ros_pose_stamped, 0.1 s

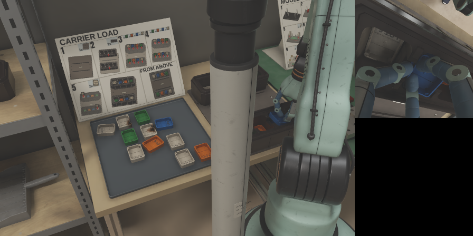R 297 -228 68, 0 14 -99, 2 99 14, 9, tips 0 -10 145, 13 4 146, -13 4 147. Base. Camera -282 371 744, 70 -26 -67, -37 -93 -2
pose: {position: {x: 0.2971, y: -0.2283, z: 0.0676}, orientation: {x: -0.009, y: -0.998, z: -0.070, w: 0.001}}
gripper: {position: 0.0091}
thumb: {thumb_x: 0.0000, thumb_y: -0.0104, thumb_z: 0.1448}
index: {index_x: 0.0132, index_y: 0.0041, index_z: 0.1463}
middle: {middle_x: -0.0129, middle_y: 0.0042, middle_z: 0.1466}
base: {forward: 0.0000, left: 0.0000, turn_left: 0.000}

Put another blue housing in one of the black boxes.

pose: {position: {x: 0.2972, y: -0.2283, z: 0.0677}, orientation: {x: -0.009, y: -0.998, z: -0.070, w: 0.001}}
gripper: {position: 0.0176}
thumb: {thumb_x: 0.0000, thumb_y: -0.0173, thumb_z: 0.1469}
index: {index_x: 0.0152, index_y: 0.0091, index_z: 0.1463}
middle: {middle_x: -0.0149, middle_y: 0.0092, middle_z: 0.1466}
